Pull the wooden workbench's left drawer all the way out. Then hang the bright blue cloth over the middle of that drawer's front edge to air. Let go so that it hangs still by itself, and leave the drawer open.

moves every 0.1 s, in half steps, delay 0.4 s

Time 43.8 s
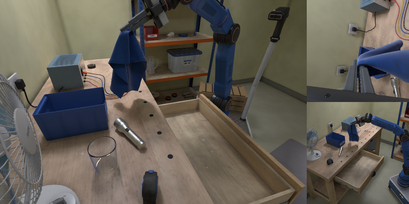C532 R474529419418553477551585514005

R603538476503500484500
R600540477502500486500
R596548473504500486500
R594550472504500486500
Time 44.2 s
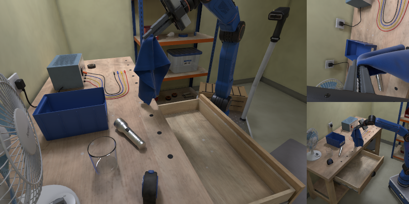C532 R496537415425562479560578517005

R592552471504498486500
R592552471503498488500
R594554468503500488500
R594554468503500488500
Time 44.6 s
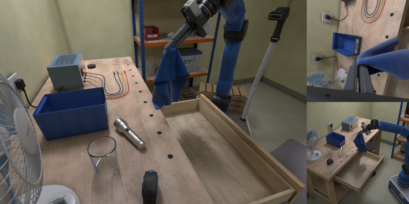C532 R514545411430568481566573518005

R594554468503500488500
R594552472501500487500
R596552477502500490500
R598548483501498492500
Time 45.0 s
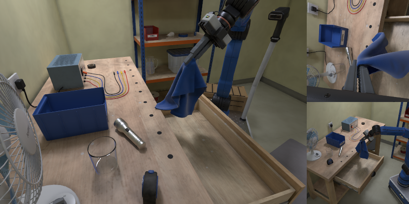C532 R536559403436575483572567520005

R599544485501498492500
R594538490
R589534497
R586532504500500500500
